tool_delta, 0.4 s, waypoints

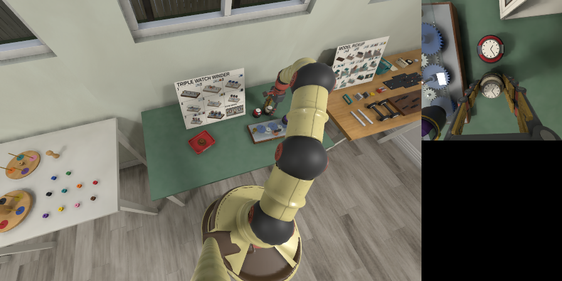R 393 848 683, 0 100 0, -24 0 97, 57. Base. Camera 887, 0 88 47, 100 0 0

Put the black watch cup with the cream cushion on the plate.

R502494426500500500494
